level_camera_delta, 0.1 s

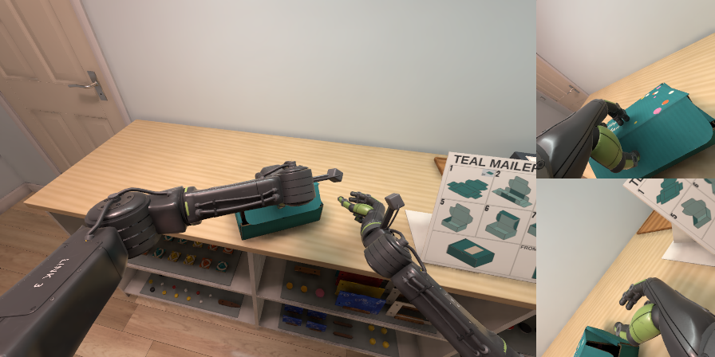R 222 476 454, -50 27 82, 86 25 44, 29, tips 15 25 125, 24 69 125, 6 69 125, -10 41 66, -21 39 59. L 21 465 462, -7 98 21, 30 22 -93, 55, tips 15 -13 124, 24 -83 125, 6 -83 125, -10 -40 65, -21 -39 59. Base. Head 0 41. Camera 1449, 0 66 75, 100 0 0

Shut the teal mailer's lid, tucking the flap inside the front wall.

R500500500500500500501t500500500i500500500m500500500r500500500l500500500 L501503501505500502494t500498500i500503500m500503500r500500500l500500499 B500500500 E501500
